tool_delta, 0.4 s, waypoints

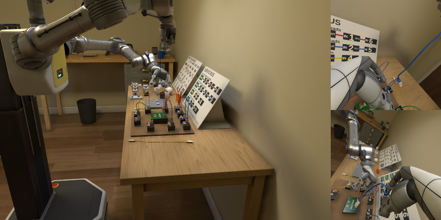R 4 117 1144, 0 100 -1, 27 1 96, 0, tips 18 40 122, 19 63 124, 7 48 68, -11 46 60. L -31 312 1220, -18 53 -82, -98 -10 15, 16, tips 16 -28 122, 17 -74 124, 7 -47 80, -11 -43 71. Base. Camera 1285, 0 35 94, 100 -1 0

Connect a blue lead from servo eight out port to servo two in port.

R500499501t504525487i505475484m500500500r500500500 L529490533494505506501t500500500i499499500m500501499r500500500 B500500500
